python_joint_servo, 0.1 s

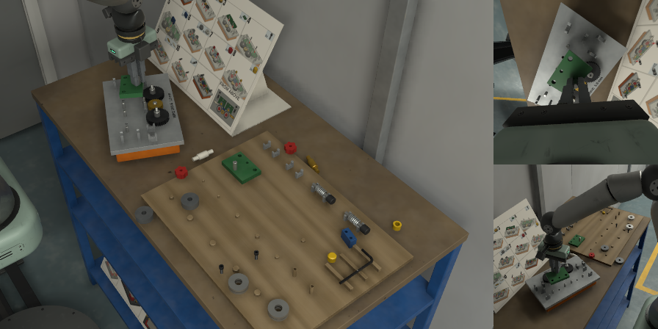R joints 6 17 19 111 -7 53 -84, 487 78 123, 0 0 -100, 99 17 0, 9. Torso joints 511. Base. Camera -37 -1047 1040, 43 56 -71, 80 -60 0
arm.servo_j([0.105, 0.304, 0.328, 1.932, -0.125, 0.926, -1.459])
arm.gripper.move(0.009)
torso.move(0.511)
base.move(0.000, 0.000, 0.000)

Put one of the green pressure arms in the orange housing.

arm.servo_j([0.089, 0.334, 0.351, 1.941, -0.142, 0.897, -1.515])
arm.gripper.move(0.000)
